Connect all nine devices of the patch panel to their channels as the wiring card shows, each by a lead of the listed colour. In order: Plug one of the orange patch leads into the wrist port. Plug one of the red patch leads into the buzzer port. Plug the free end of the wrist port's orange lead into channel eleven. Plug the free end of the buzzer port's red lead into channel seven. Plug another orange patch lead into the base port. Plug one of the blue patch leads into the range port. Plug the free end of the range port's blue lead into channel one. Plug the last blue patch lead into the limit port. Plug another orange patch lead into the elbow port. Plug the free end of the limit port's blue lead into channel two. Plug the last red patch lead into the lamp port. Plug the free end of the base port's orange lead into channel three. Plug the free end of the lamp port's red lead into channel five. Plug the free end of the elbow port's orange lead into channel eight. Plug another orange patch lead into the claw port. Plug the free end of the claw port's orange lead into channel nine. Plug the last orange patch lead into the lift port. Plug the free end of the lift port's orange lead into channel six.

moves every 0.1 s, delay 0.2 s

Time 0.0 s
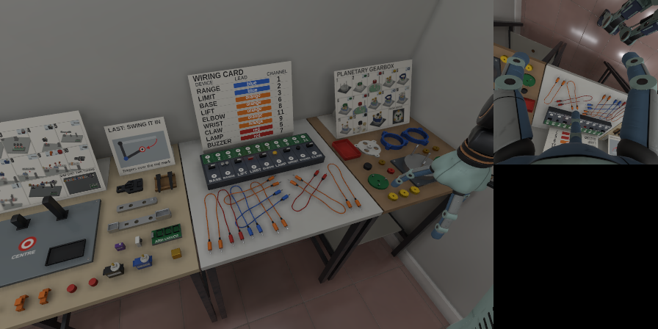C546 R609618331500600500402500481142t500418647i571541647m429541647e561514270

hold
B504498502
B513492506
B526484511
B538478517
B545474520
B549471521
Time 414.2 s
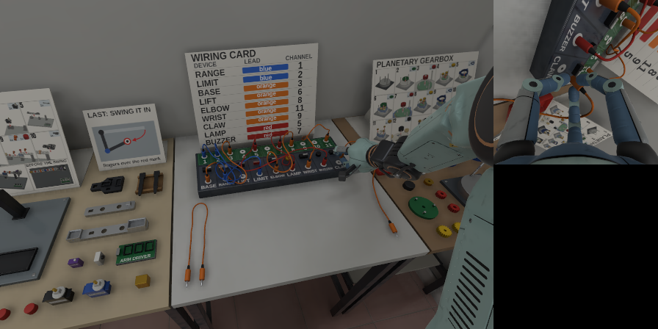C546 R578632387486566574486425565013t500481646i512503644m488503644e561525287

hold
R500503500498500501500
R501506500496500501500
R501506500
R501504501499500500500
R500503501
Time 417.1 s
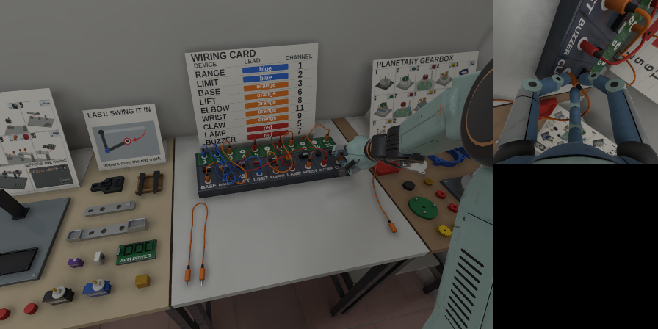C546 R578634388486576564486435574016t500481646i514506644m487506644e561526289

Rm496503502
Ri503503501
Rt500499501m498502501
Rt500499500
hold
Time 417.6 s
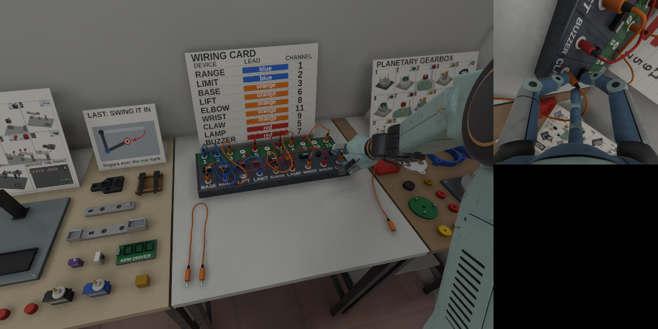C546 R578634388486576564486435574022t500480647i516509646m484509646e561526289

hold
hold
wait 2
Rt500503500i492496501m508495501
Ri483491491m517490491
Ri483491490
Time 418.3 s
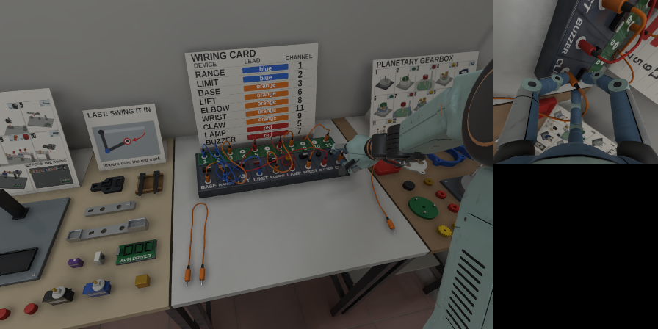C546 R578634388486576564486435574024t500480647i518510646m483510647e561526289

Ri484490489m516490489
Rt500503500i484492489m516492489
Rt500505499i484493488m516493488
R500500500t500507498
Rt500509497
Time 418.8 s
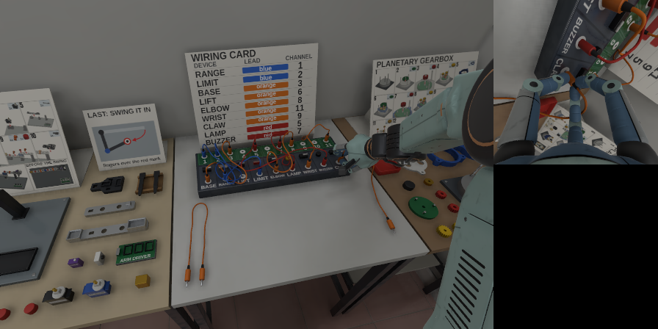C546 R578633388486576564486435574009t500480647i508503642m492503643e561526289

Rt500511496
Rt500512495
hold
hold
R500502502
R499504504
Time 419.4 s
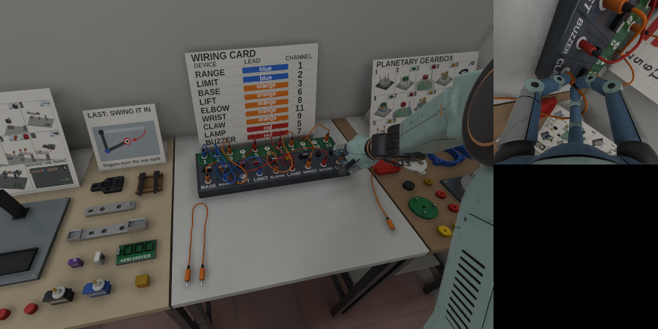C546 R578634387486576564486435575008t500482647i508504642m492504643e561526289

R499507504
R499511504t500500501
R499512504t500499501
R499511504t500498502
hold
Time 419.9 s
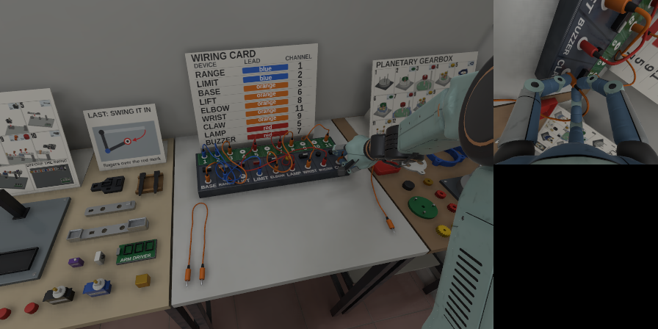C546 R578635388486576564486435574008t500484646i508506642m492506643e561527290

Rt500501501
R500503502t500503500
R500500501
R500500501
hold
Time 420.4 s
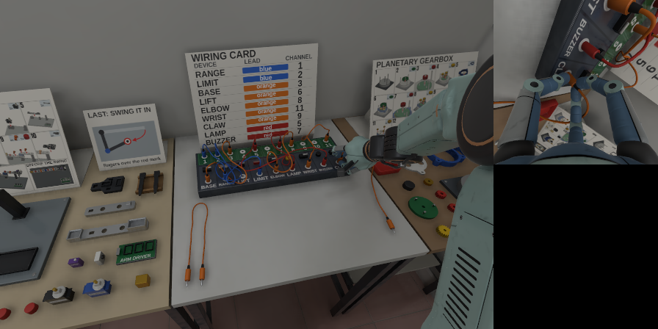C546 R578636388486576564486435575009t500481648i508505642m492505642e561527290

hold
Rt500499498i512508506m488508505
Ri515509507m485509506
Ri516510507m484510506
R500500501t500499499i508504502m492504502
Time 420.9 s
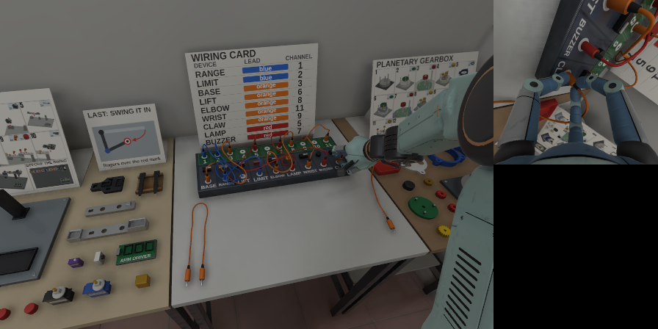C546 R578635388486576564486435575014t500480647i510506643m489506644e561527290

R500497499t500499500i499500500m500499500
R501491497i496498498m503498499
R502485493m504498499
R504481488499499501500t500500501
R507483483496498504500i499499500
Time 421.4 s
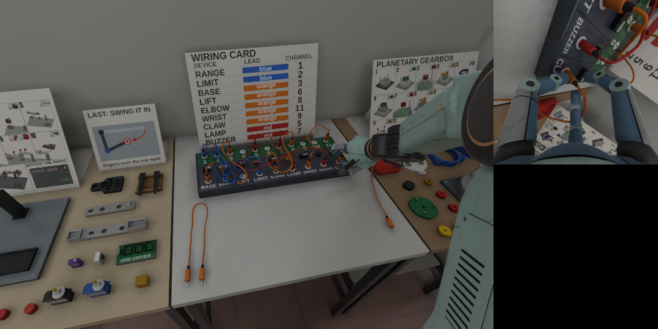C546 R578633387486576564486435574029t500478646i519512647m480511647e561526289

R511488478491496507500
R514495476485494509500
R517503475479493511500
R518507476475493509500
R518508477473493505500
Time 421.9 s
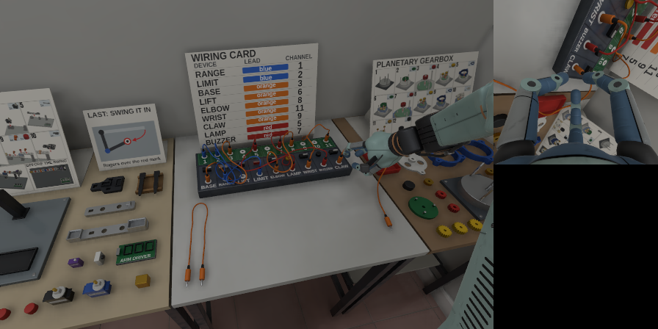C546 R583626376473582550488446583026t500479647i518511647m482510647e563523283

R515508479472494501500
R514507481472495498500
R513506483472496495500
R511506484472497492500
R510507486473497489500
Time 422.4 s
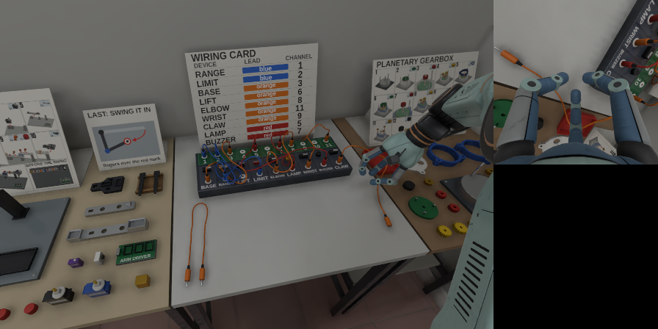C546 R591630363465594502481491598026t500479647i518510647m482510647e572532293

R509507486474498487500
R508506487475500485500
R508506488476500484500
R507508488477500484500
R506510489480501485500
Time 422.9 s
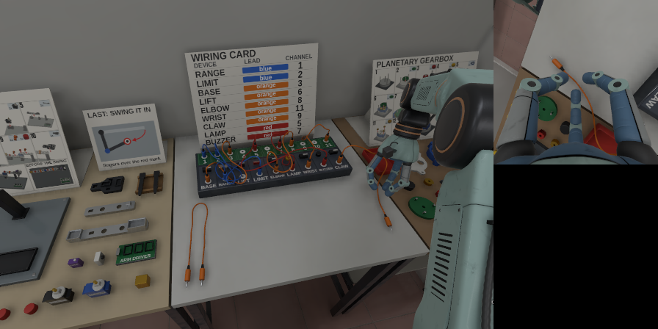C546 R597633353486589456483542589026t500479647i518510647m482510647e573544305

R504512490485501488500
R503515491491500492500
R501513494495500496500
R501507497498500498500
hold
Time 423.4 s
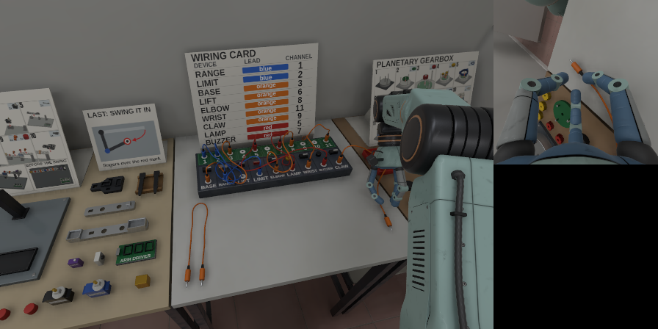C546 R600639347503574433495567574026t500479647i518510647m482510647e571556314

hold
hold
hold
R500504494498503500500t500503499i497498499m503498499
R500508487497506500500t500507498i492495497m507496497
R500509485497507500500t500503499i497498499m503498499
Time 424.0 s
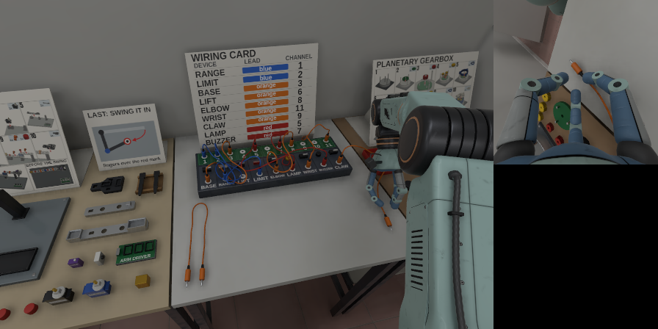C546 R600640346504573432497568573026t500479647i518510647m482510647e571557315

R500509485497507501500t500505498i493496497m506496497
R500510489t500498501i503502501m497502502
R500511493499501500500
R500510496i505503502
R500508498m498501501
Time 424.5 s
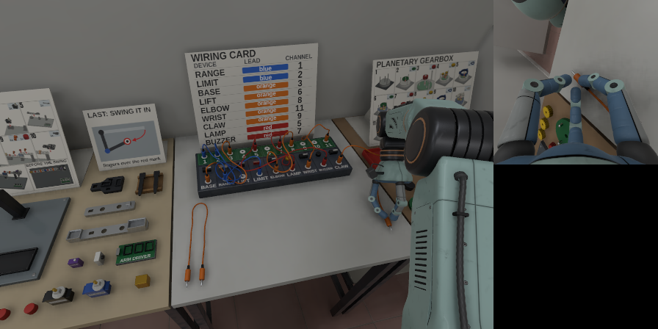C546 R600645339496570428503572569015t500483645i513507645m487508645e573557314

R500505500
hold
R500503499m498504501
Ri502505502
Rm498506502
Ri502506502
Ri490497499m509497500
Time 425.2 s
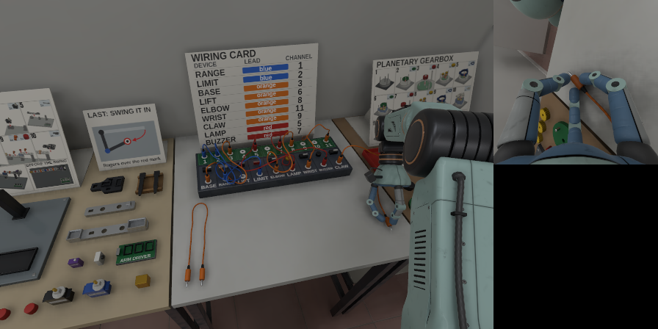C546 R600648339496569428503572569019t500482646i515506645m485506645e574558315

Ri483493491m517493491
Ri484493491m516493491
Ri488497493m512498492
Ri489500495m511501495
hold
hold
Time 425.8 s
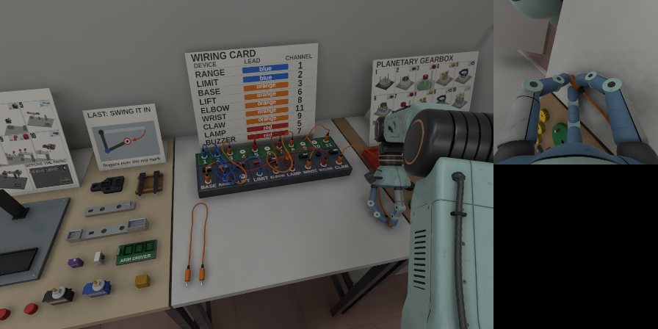C546 R600648338496569428503572569012t500481646i512502643m488501644e574558315

hold
hold
hold
R499493500501500500500
R499486502502500501500
R496477505506500503500
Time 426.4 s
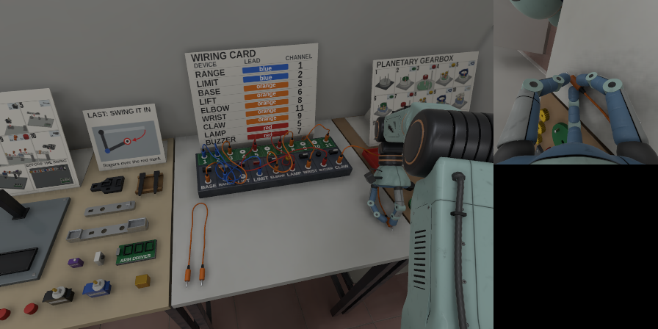C546 R600648338496569428503572569012t500482646i511503644m488503644e574558315

R493471509511499505500
R489467513518498508500
R486466518523498510500
R484467521525497511500
R483470523526497511500
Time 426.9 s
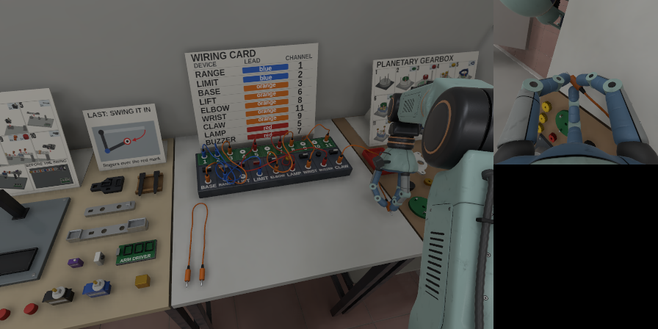C546 R596634344490583445496555584012t500482646i511503644m488503644e571546307

R482472524527497510500
R482474524526496509500
R480475525526496508500
R479477527527497507500
R477480531528497506500
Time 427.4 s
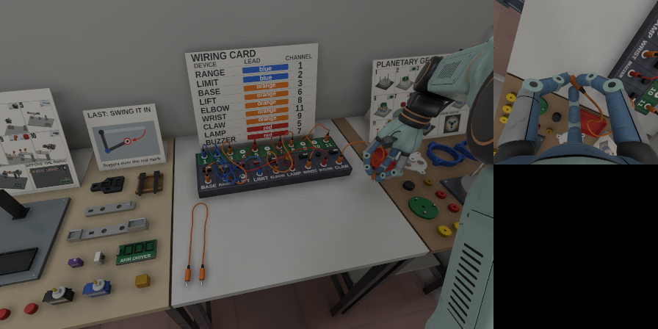C546 R586618358476597489483507598013t500481646i511503644m488503644e566529292

R476483533528497505500
R473488536528498504500
R471493538527499503500
R470499539524500502500
R470505540522501500500
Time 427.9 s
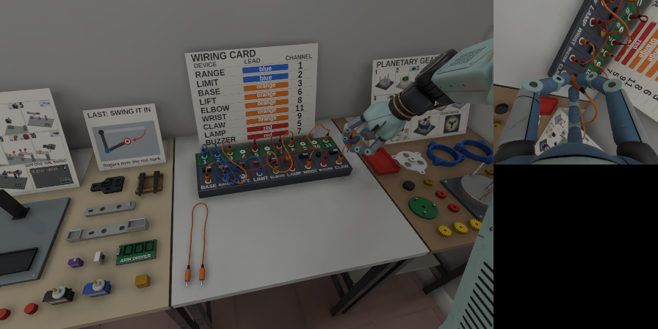C546 R572609378468588536480456588013t500481646i511503644m488503644e560521281

R470512541520502498500
R471517540516503496500
R473523536512503495500
R476528531509503496500
R483530522506503497500
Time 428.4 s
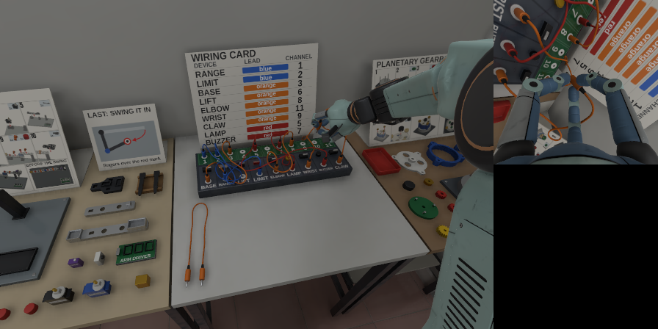C546 R557613401473571565479430568013t500481646i511503644m488503644e556524286

R489531514503502497500
R496527507
R501522504501501500500
R503514502
R504508501
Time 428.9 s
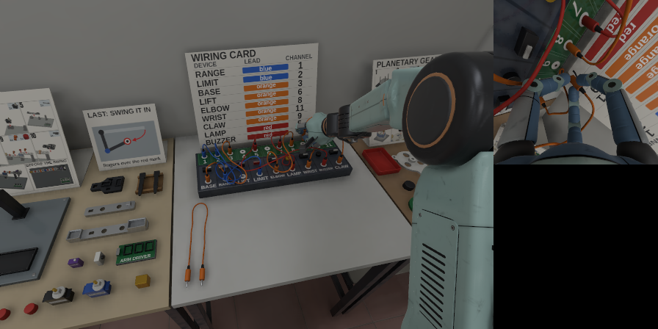C546 R551628410479567571477426563013t500481646i511503644m488503644e554532297

hold
R501502500
hold
hold
hold
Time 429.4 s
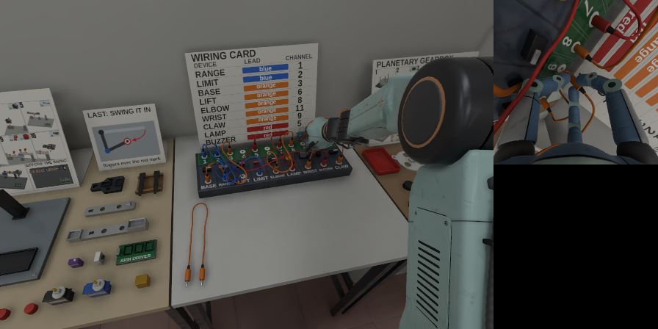C546 R552632410479567571478426563013t500481646i511503644m488503644e554534299

R501503501499500500500
R501506501497500499500
R501506501
R500504501
R500503501
R500503500
